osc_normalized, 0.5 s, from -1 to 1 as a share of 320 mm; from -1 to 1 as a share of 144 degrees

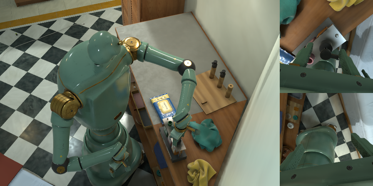R 301 -170 763, 0 0 -100, 0 -100 0, 110. L 506 82 968, 1 0 -100, 3 -100 0, 61. Base. Camera 873 -654 2423, -39 46 -79, 77 63 -2

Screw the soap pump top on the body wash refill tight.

[0.000, 0.000, 0.000, 0.000, 0.000, 0.000, -1.00, 0.001, 0.001, -0.060, 0.000, 0.003, 0.398, 0.00, 0.000, 0.000, 0.000]
